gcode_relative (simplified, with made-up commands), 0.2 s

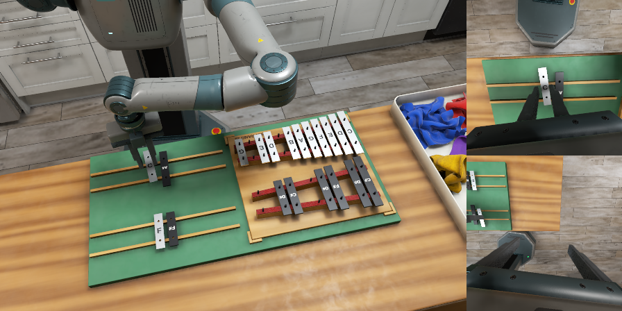R 480 -365 1140, 0 0 -100, 0 -100 0, 128. L 486 29 857, 1 0 -100, -25 97 0, 28. Base. Camera 1095 259 1727, -57 1 -82, 6 100 -3

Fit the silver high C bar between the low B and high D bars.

T2 G91 G1 X-0.8 Y0.4 Z-0.4
